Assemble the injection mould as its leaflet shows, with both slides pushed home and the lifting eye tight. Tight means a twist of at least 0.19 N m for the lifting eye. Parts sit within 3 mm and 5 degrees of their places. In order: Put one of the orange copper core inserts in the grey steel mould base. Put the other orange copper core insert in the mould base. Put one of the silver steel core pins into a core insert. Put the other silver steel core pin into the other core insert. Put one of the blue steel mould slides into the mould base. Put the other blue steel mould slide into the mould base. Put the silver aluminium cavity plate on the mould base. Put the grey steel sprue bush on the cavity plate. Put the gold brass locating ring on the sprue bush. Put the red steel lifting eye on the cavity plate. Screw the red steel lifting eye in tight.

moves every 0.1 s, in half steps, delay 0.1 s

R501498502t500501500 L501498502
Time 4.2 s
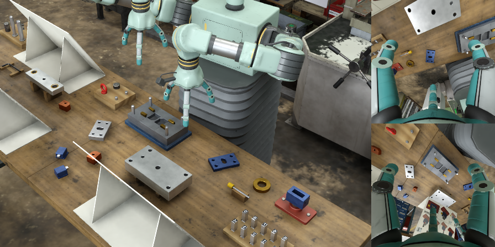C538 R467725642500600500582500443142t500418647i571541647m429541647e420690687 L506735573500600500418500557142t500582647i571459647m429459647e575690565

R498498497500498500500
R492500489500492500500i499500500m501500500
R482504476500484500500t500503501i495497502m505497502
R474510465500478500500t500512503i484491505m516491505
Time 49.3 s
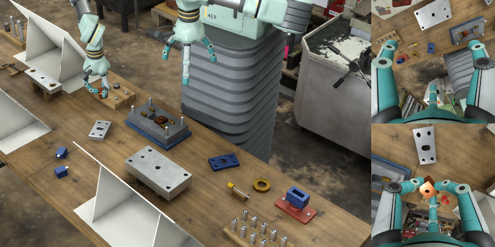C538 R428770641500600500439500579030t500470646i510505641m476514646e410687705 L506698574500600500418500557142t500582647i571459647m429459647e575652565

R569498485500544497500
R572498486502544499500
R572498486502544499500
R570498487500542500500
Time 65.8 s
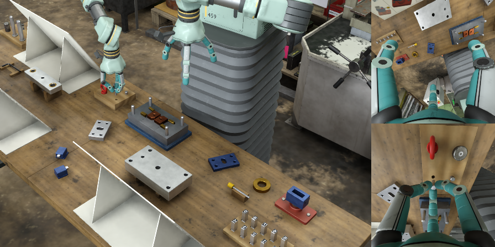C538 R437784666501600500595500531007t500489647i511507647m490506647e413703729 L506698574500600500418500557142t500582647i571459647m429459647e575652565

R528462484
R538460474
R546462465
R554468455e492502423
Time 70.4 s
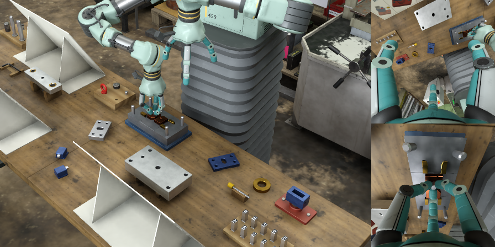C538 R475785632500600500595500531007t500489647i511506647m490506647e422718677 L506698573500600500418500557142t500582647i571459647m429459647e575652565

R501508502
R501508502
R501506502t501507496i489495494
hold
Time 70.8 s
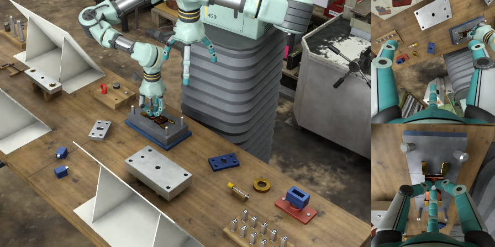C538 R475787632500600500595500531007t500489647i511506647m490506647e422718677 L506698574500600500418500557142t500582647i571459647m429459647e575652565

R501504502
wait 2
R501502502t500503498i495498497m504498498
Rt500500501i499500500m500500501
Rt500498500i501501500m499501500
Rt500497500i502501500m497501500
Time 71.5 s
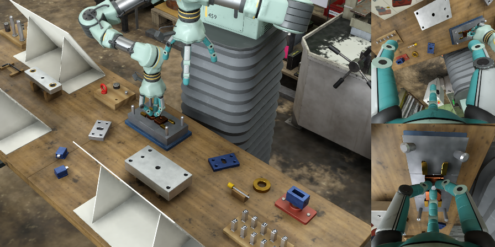C538 R475787632500600500595500531008t500489647i512507647m490506647e422718677 L506698573500600500418500557142t500582647i571459647m429459647e575652565

Rt500496500i503502500m496502500
Rt500491500i507504500m492504500
Rt500489500i508505500m491505500
Rt500490501i509505501m494503500
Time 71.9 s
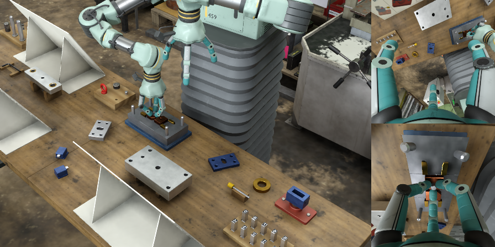C538 R475787632500600500595500531018t500484646i515509646m485509646e422719677 L506698573500600500418500557142t500582647i571459647m429459647e575652565

Rt500492501i507504501m498501500
R502494503i504502501
R502486503501500502500t500504499i497498500m503498499
R501470504t500509498i492495498m507496497e496476491
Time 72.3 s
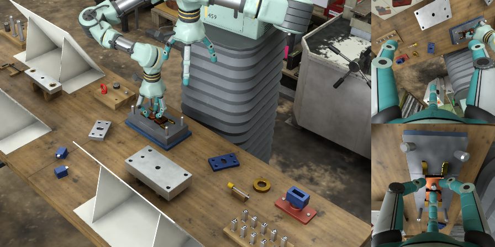C538 R475787632500600500595500531030t500475646i520512646m482510646e422718677 L506698573500600500418500557142t500582647i571459647m429459647e575652565

R500456503i491495497m507496497
R492448513t500505499m505497498
R479448528t500497502i505503503m494503503
R465454546m493504503
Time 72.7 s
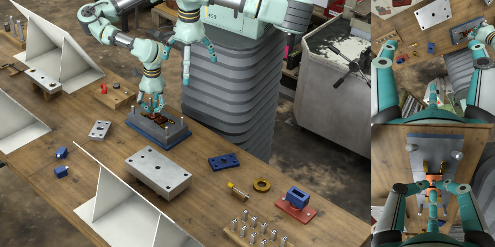C538 R474780633500600500595500531013t500484645i512507643m489507643e420713677 L506698573500600500418500557142t500582647i571459647m429459647e575652565

R455464559
R452476566i502501500
R453488570t500499500
R455494569
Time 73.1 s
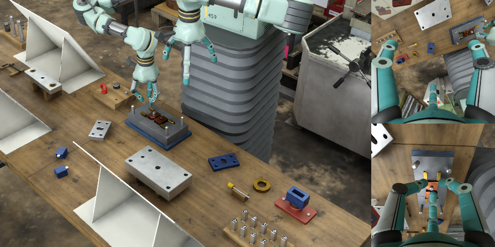C538 R467775642500600500595500531025t500480647i518510647m482510646e414708690 L506698574500600500418500557142t500582647i571459647m429459647e575652565

R457500570
R457502570
R457504570
R457506570
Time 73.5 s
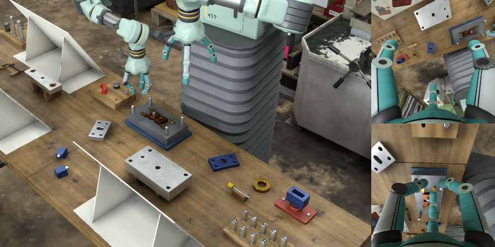C538 R459775654500600500595500531026t500479647i518510646m482510646e412706707 L506698574500600500418500557142t500582647i571459647m429459647e575652565

R459508571
R459510571
R459514571
R461524564
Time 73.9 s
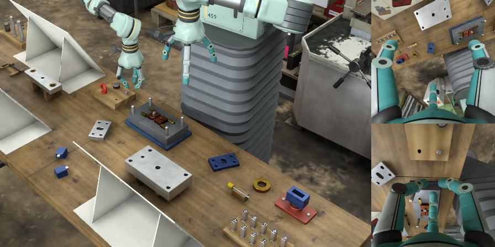C538 R452777666500600500595500531026t500479647i518510646m482510646e412703724 L506698574500600500418500557142t500582647i571459647m429459647e575652565

R464538555
R470548540
R482556523e505508514
R493552510
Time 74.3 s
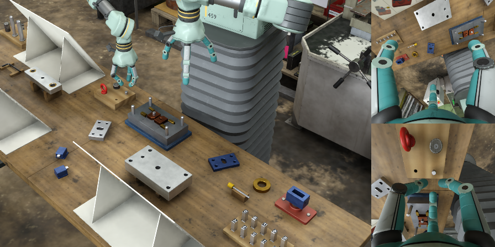C538 R446783675500600500595500531026t500479647i518510646m482510646e414703733 L506698574500600500418500557142t500582647i571459647m429459647e575652565

R500542503
R503526500
hold
hold
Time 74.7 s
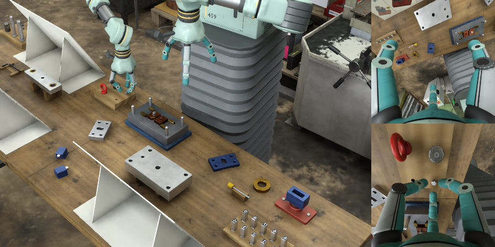C538 R445791675500600500595500531026t500479647i518510646m482510646e414705732 L506698573500600500418500557142t500582647i571459647m429459647e575652565

hold
hold
hold
hold
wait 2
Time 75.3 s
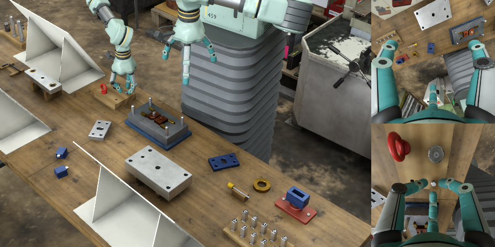C538 R445791675500600500595500531026t500479647i518510646m482510646e414705732 L506698574500600500418500557142t500582647i571459647m429459647e575652565

R503498498
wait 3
R502498503
Rt500502500i498499500m502499500
R502500506t500504499i497498499m504498499
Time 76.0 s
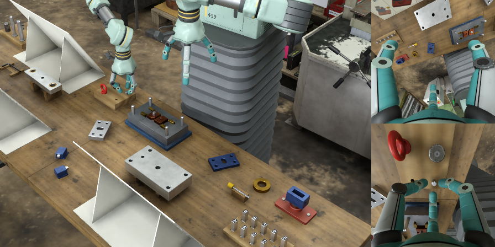C538 R445791675500600500595500531026t500479647i518510646m482510646e414705732 L506698574500600500418500557142t500582647i571459647m429459647e575652565

R504504505t500502500i499499500m502499500
R502508503t500503499i497498499m503498499
R502510503t500499501i500500501m499500501
R501510502
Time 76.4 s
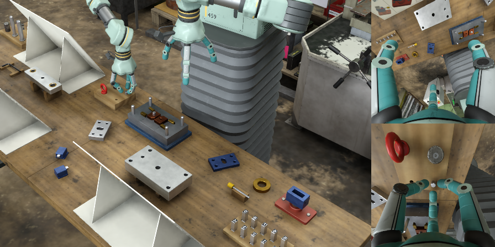C538 R445792676500600500595500531019t500482646i515509646m485509646e415706732 L506698574500600500418500557142t500582647i571459647m429459647e575652565

R503508500
R503506500
R504504502
hold
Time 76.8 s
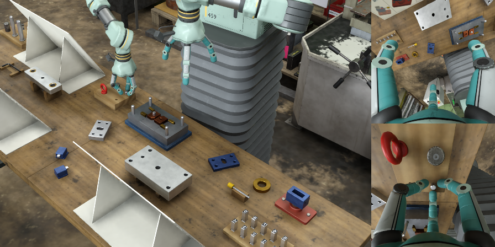C538 R445794676500600500595500531022t500481647i516509647m484509647e415706732 L506698574500600500418500557142t500582647i571459647m429459647e575652565

hold
hold
Rt500505500i496498500m504498500
Rt500506500m505498500
Rt500506500i495497500m505497500
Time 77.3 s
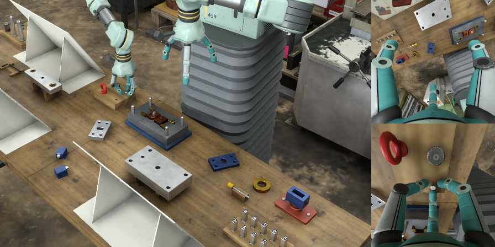C538 R445794676500600500595500531018t500483647i515508647m485508647e415706732 L506698574500600500418500557142t500582647i571459647m429459647e575652565

Rt500506500i495497500m505497500
Rt500506500i495497500m505497500
Rt500503499i499499499m502499499
Rt500504497i494497496m506497496
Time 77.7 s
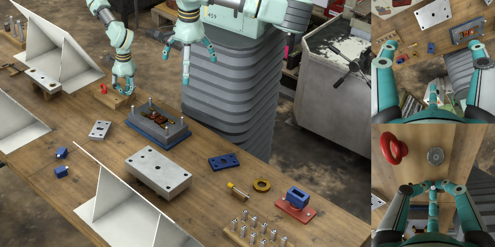C538 R445794676500600500595500531009t500488648i511506648m489506648e415706732 L506698574500600500418500557142t500582647i571459647m429459647e575652565

R503498500t500507495i490495494m510495494
R503494500m509495495
R503488500i491495495
R503482500t500506497
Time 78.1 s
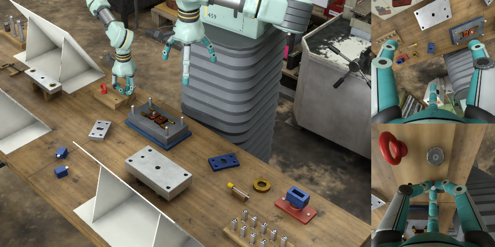C538 R445794676500600500595500531007t500489646i510506646m490506647e415706732 L506698574500600500418500557142t500582647i571459647m429459647e575652565

R503480500
R503478500
R503476500
R504474502
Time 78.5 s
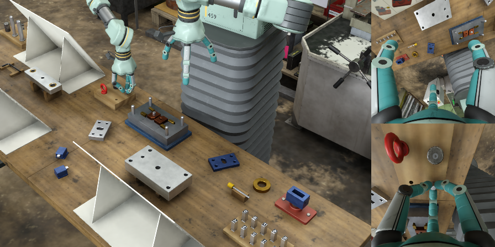C538 R445791676500600500595500531007t500489646i510506646m490506647e415705733 L506698574500600500418500557142t500582647i571459647m429459647e575652565

R504474502
R504474502
R503472500
R503470500
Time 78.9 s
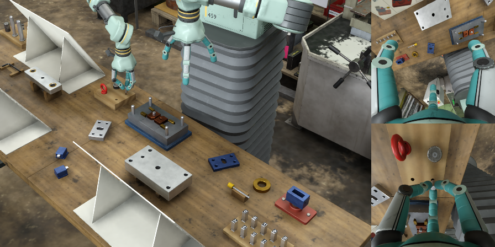C538 R445787676500600500595500531007t500489646i510506646m490506647e415703734 L506698574500600500418500557142t500582647i571459647m429459647e575652565

R504470499
R504470499
hold
R503486500
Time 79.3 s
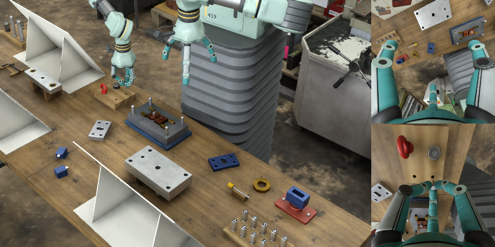C538 R445783676500600500595500531007t500489646i510506646m490506647e414701735 L506698574500600500418500557142t500582647i571459647m429459647e575652565

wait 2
R503498500
hold
R505494496
R507488492
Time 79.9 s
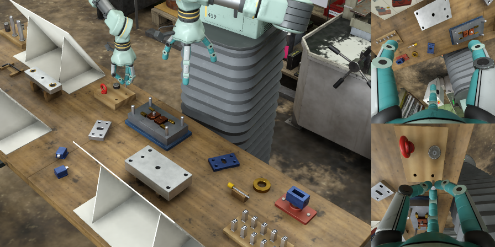C538 R445782676500600500595500531007t500489646i510506646m490506647e414701735 L506698574500600500418500557142t500582647i571459647m429459647e575652565

R514476485
R519466476
R526460465
R536458455
